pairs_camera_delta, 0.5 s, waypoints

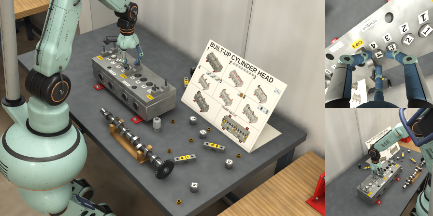R -147 -199 1865, -1 78 63, 37 -58 73, 38, tips 0 -26 147, 23 13 147, -24 14 147. Base. Camera 1988, 1 -78 -62

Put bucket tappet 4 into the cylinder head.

position x=+72 y=-17 z=-77 grip=+8 thumb thumb_x=+0 thumb_y=-5 thumb_z=+0 index index_x=+4 index_y=+2 index_z=+0 middle middle_x=-3 middle_y=+1 middle_z=+0
